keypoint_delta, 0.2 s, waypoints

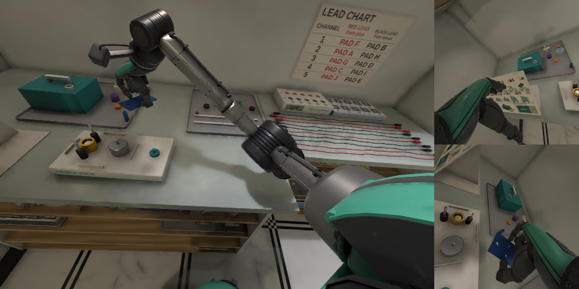R -201 264 421, 3 100 5, -83 -1 56, 28, tips 16 18 107, 16 77 108, 6 45 63, -10 42 56, -22 42 51. L -497 38 197, 0 100 -1, 50 -1 -86, 96, tips 15 12 123, 21 -106 124, 4 -106 125, -13 -107 122, -28 -104 102. Base. Head -31 33. Camera 1217, 8 69 72, 99 -11 0

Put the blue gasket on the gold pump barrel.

R451500450491499527508499493t500506498i501492498m500500500r500500500l501500501 L500500500 B500500500
